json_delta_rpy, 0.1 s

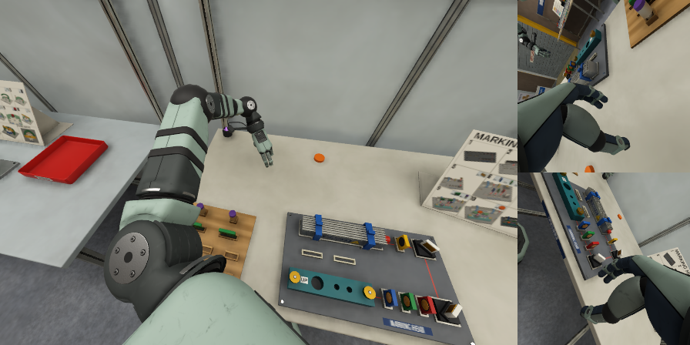R 322 -484 183, 0 0 -100, 57 82 0, 51, tips 12 8 104, 20 71 105, 5 71 105, -8 34 56. L 511 357 110, 19 -9 -98, 43 90 0, 62, tips 13 -2 104, 20 -76 105, 5 -76 105, -8 -34 55. Base. Head 40 52. Camera 112 49 654, 47 40 -79, 64 -76 0

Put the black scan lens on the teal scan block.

{"left": {"position": {"x": 3.8, "y": 21.7, "z": -0.2}, "rotation": {"roll": -0.2, "pitch": -1.7, "yaw": 8.2}, "grip": 0.77}}
